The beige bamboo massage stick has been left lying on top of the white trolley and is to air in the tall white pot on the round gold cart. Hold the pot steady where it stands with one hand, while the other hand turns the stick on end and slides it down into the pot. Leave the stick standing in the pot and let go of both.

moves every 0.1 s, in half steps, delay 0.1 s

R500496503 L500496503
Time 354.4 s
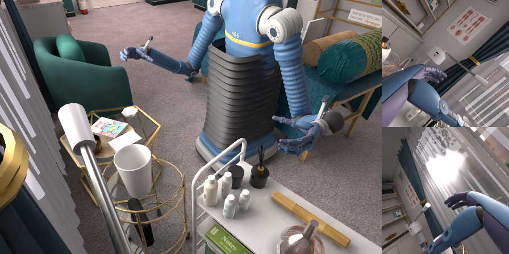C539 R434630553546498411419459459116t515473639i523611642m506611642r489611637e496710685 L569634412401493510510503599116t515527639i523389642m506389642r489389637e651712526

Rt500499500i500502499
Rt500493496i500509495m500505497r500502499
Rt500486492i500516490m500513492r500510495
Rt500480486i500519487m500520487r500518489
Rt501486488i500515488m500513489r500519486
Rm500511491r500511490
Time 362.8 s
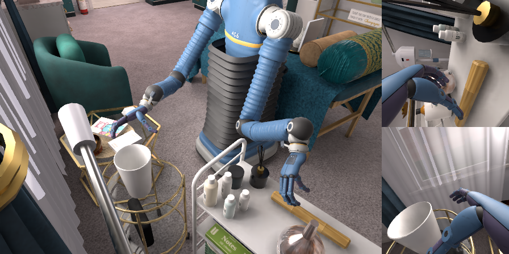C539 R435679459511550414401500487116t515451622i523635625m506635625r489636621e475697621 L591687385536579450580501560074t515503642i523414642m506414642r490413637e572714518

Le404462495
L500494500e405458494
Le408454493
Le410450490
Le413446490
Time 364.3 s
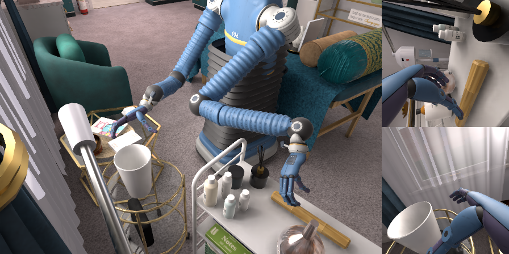C539 R435679459511550414401500487116t515451622i523635625m506635625r489636621e475697621 L591686385537579450580501560074t515503642i523414642m506414642r490413637e509668505

hold
L500496503
hold
hold
R504508481 L496512509e495502514
R507522458 L489530514e491504526
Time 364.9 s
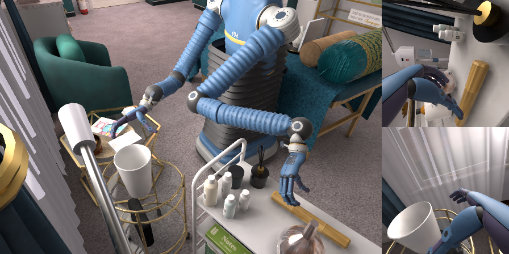C539 R435679458511550414401500487116t515451622i523635625m506635625r489636621e475697621 L591687385537579451580500560074t515503642i523414642m506414642r490413637e506663504

R508532439 L485544516e478482523
R509536432500502500500e517488440 L486546519e463456512
R509534434e496476449 L484542518e462448507
R509534442e487472458 L486540519e471456506
R506524452e483470462 L488532516e476456499
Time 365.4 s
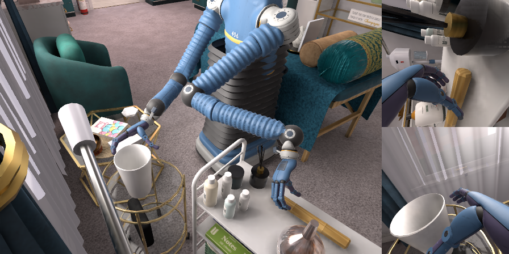C539 R437689441511550414401500488116t515451622i523635625m506635625r489636621e477694609 L587699389537579450580501560074t515503642i523414642m506414642r490413637e499656508

R507522460e481470468 L490526513e479458494
R506514469e481472476 L493518510e485466494
R504508478e486478479 L495514506e489476494
R503502490 L498506506e495488496
Le498496499
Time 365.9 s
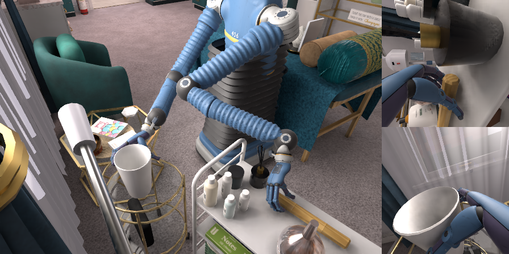C539 R438695432510550414401500488116t515451622i523635625m506635625r489636621e473687602 L584706391537579450580500560074t515503642i522414642m506414642r490413637e495647506

hold
Rt500501502i500498502m500498502r500497502 Lt500498500i501502500m500502500r500502500
Rt500503504i500495504m500495504r500494505 Lt500495501i501505500m500505500r500505500
Rt500503504i500495504m500495504 Lt500495501r500505500
Rt500504504i500495504m500495504r500495504 Lt500495500i500505500m500505500r500505500
Rt500504503i500496504m500495504r500495504 Lt500495500i500505500m500505500r500505500
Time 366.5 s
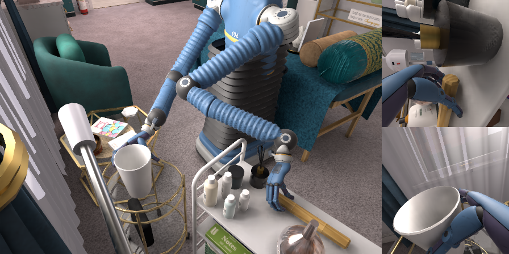C539 R438695432510550414401500488116t515453626i523631628m506631628r489631625e473687601 L584706392537579450580501560066t515499643i523417642m506418642r490418637e494646506

Rt500504503i500496504m500495504r500495504 Lt500495500i500505500m500505500r500505500
Rt500498498i500495504m500495504r500495504 Lt499502499i500504500m500505500r500505500
Ri500494504m500495504r500494504 Lt499504499i500504500m500505500r500505500
Ri500494504m500495504r500494504 Li500504500m500505500r500505500
Ri500494503m500495503r500494503 Li501504500m500505500r500505500
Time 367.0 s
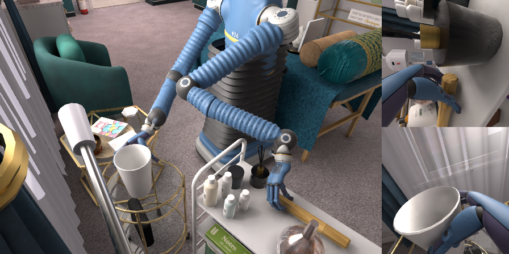C539 R438695432510550414401500488116t515454626i523623635m506623635r490623631e473687601 L584706392537579451580501560054t515493644i522423642m506426642r490426637e494646506

Ri500495503m500494503r500495503 Li501504500m500499500r500505500
Ri500499500m500495503r500495503 Lt500502500i501504500r500505500
Rm500498501r500495503 Li500504500r500505500
Rt500503502i500497501m500500499r500498501 L502498501i500504500r500501500
Rt500507505i500493502m500498499 Li500504500r500499500
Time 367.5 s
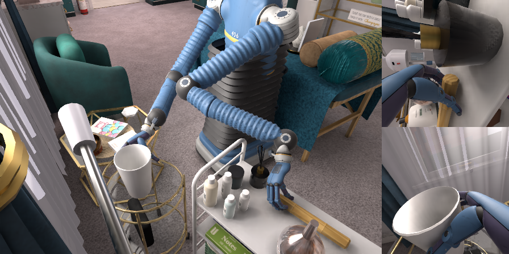C539 R438695432510550414401500488116t515453625i523619637m506617639r490614637e473687601 L584706392537579450580501560054t515496643i523428642m506426642r490433638e494646506

Rt500509506i500491503m500496500 Li500500501
Lt500495501i500502500m500501500
Ri499490503m500495501r500499500 Lt500490502i500504499m500503499r500501500
Rt500504503 Lt500487502i499507498m500504499
Rm500495501
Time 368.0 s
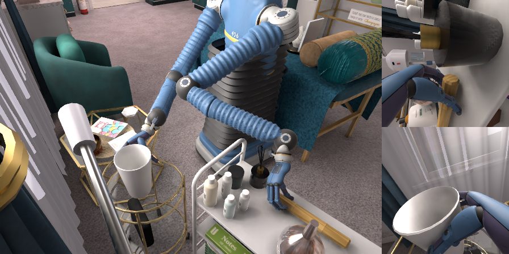C539 R438695432510550414401500488116t515458629i523618638m506617638r490613637e473687602 L584706392537579450580501560050t515494644i523429642m506427642r490433638e495646506

Rt500503502 Lt501490501i499510498m500504500r500503499
Li500511498
hold
L502494501t501487501i499512497m500504499r500503499
L505478496508500506500t502475501i498518495m500507498r500504499e494454461
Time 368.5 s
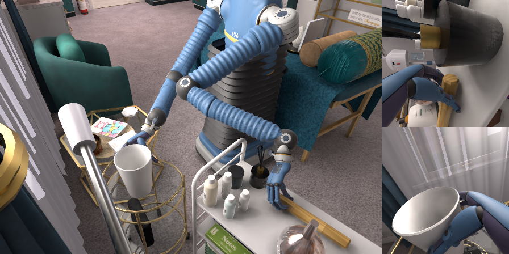C539 R438695432510550414401500488116t515458629i523617638m506616639r490612637e473687601 L584706391536579450580501560046t514491645i523430642m506430642r490434637e495646506

L509456492516500512500t502468500i498522493m500509497r500505499e492402417
Rt500502501 L512434487521498518500t502467499i497524492m500511496e499354384
L514422488525498524500i497526491m500512496r500506498e515328374
L514416488528500526500i497526491e532322377
Rt500504503i499490503m500495502r500499501 L511416488530500527500e544356398
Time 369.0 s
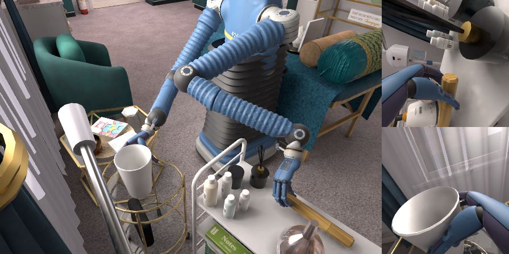C539 R438695432510550414401500488116t515457629i523617639m506615639r490612637e473687602 L586695390526589462580502560041t515485646i523429643m506429642r489434638e495619485

R502496501500500500500 L510420490530498530500e547394418
L509422492530498530500e551414428
R500496503t501503501 L509426492531500528500e555424434
L506428492530500527500e553428442
L508436493530498527500e556438445
